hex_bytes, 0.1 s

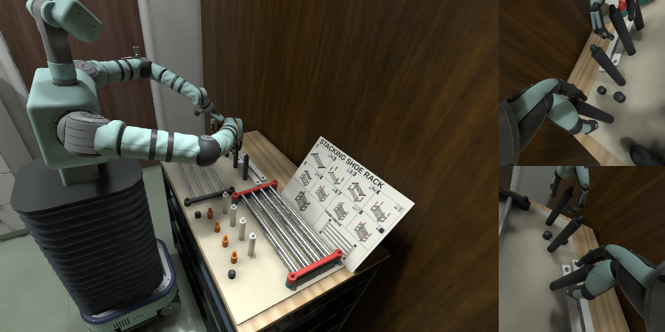R -14 681 1021, 0 100 1, 29 -1 96, 40, tips 13 13 104, 20 65 106, 5 66 105. L -111 681 1196, 0 100 0, -100 0 3, 40, tips 13 -13 104, 20 -65 106, 5 -66 105. Base. Camera 783, 4 60 80, 100 -7 0

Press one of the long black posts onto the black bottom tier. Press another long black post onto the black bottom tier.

8047FD7F88008008007F08008008008008008008008008008008008008008008007F8800800800800800800800800800800800800
